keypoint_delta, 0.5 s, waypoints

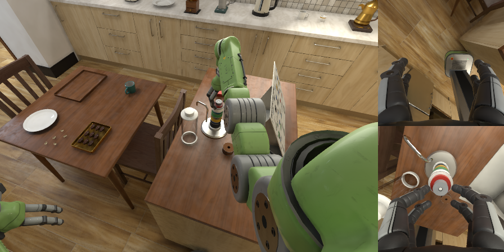R 144 593 632, 1 100 -7, 98 0 19, 41, tips 18 -28 146, 18 29 146, -18 28 146, -18 -29 146. L -451 595 115, 0 100 0, 88 0 47, 126, tips 18 74 147, 18 -74 147, -18 -74 147, -18 74 147. Base. Head -28 50. Camera 796, 0 77 64, 100 0 0

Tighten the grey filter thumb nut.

R500498501529500506469500494t500517496i500479495m500479495r500520495 L500500500 B500500500 E501500
